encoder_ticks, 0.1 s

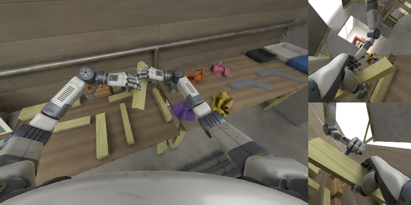R joints 48 7 -33 59 118 -68 -101, 622 78 266, 18 83 -53, -28 56 78, 57, tips 15 9 124, 21 81 125, 4 82 125, -12 82 121, -27 83 110. L joints 42 45 -37 97 118 -63 -82, 535 112 279, 26 -57 -78, 23 82 -52, 59, tips 15 -10 124, 21 -84 125, 4 -84 125, -12 -85 122, -26 -83 111. Torso joints 739. Base. Head 0 52. Camera 126 0 684, 62 0 -79, 0 -100 0
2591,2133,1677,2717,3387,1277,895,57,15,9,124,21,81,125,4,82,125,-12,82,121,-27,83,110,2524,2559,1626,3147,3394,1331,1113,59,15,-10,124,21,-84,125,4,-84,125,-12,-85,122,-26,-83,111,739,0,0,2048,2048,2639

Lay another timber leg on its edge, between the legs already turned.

2591,2134,1676,2720,3388,1278,899,42,19,63,105,20,51,118,5,63,120,-13,74,121,-27,83,110,2520,2528,1612,3118,3377,1326,1082,59,15,-9,125,21,-84,125,4,-84,125,-12,-85,122,-28,-86,109,740,0,0,2048,2046,2639
